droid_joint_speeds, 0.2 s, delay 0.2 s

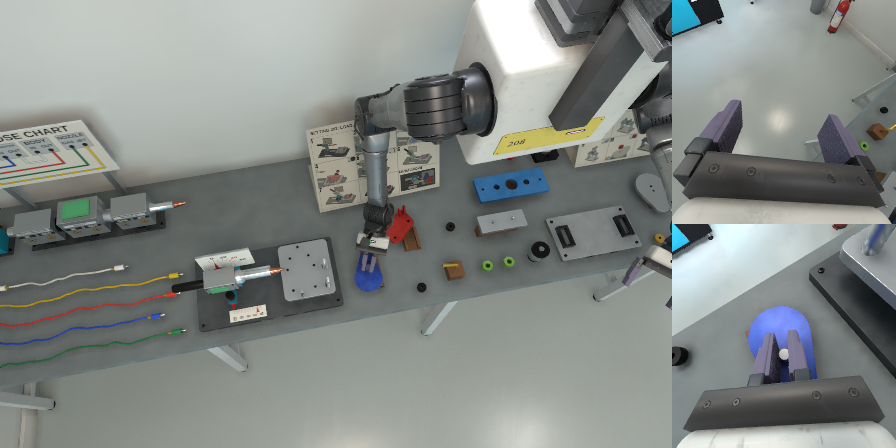R joints -43 4 -1 73 -133 -29 -23, 73 -328 40, 74 -34 -58, -42 -91 -1, 13. L joints -22 34 1 118 67 -46 132, 372 278 320, 59 -58 -56, -73 -69 -6, 94. Torso joints 716. Base. Camera 538 -514 1411, -42 8 -91, 21 98 -1

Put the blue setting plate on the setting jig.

[-0.19, -0.07, 0.12, 0.38, 0.07, 0.19, -0.18, 1.00, 0.00, 0.00, 0.00, 0.00, 0.00, 0.00, 0.00, 0.00, 0.000, 0.000, 0.000, 0.00]
